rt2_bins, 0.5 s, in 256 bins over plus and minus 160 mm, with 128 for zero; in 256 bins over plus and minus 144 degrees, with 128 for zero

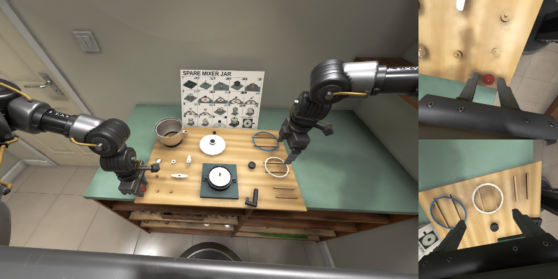R 496 -266 144, 0 0 -100, -100 -1 0, 96. L 361 282 31, 0 0 -100, -100 -1 0, 40. Base. Camera 128 5 619, 65 3 -76, 5 -100 0

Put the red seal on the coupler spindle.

0 128 128 128 128 128 128 32 128 128 129 128 128 128 255 128 128 128
